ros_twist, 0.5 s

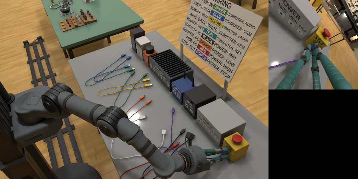R 710 -508 52, 91 0 -41, 41 -1 91, 16. Base. Camera 241 -920 963, 23 70 -67, 90 -42 -12

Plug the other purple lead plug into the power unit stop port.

twist: {linear: {x: 0.000, y: -0.002, z: 0.001}, angular: {x: 0.00, y: -0.01, z: 0.01}}
gripper: {position: 0.031}
cmd_vel: {linear: {x: 0.000, y: 0.000}, angular: {z: 0.000}}
